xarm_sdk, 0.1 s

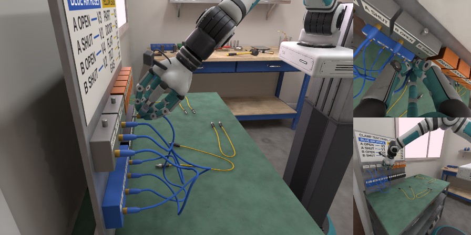R 720 481 282, 64 6 -76, -14 -97 -20, 10, tips 0 -12 147, 12 -4 147, 7 10 147, -7 14 148, -14 -8 149. Base. Camera 638 1001 520, 1 -90 -45, -100 -1 1
arm.set_servo_cartesian([719.9, 480.9, 282.1, -165.2, -38.0, -17.5])
arm.set_gripper_position(56)
arm.move_thumb(0.0, -12.4, 147.0)
arm.move_index(12.3, -3.8, 146.7)
arm.move_middle(6.8, 9.5, 146.6)
arm.move_ring(-6.7, 14.0, 148.2)
arm.move_little(-14.4, -7.5, 148.5)
base.move(0.0, 0.0, 0.0)

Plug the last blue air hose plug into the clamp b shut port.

arm.set_servo_cartesian([728.4, 481.5, 284.8, -164.8, -39.2, -17.8])
arm.set_gripper_position(0)
arm.move_thumb(0.0, -11.7, 146.6)
arm.move_index(11.7, -3.6, 146.4)
arm.move_middle(6.8, 9.6, 146.5)
arm.move_ring(-7.7, 1.5, 143.2)
arm.move_little(-7.9, 3.0, 143.5)
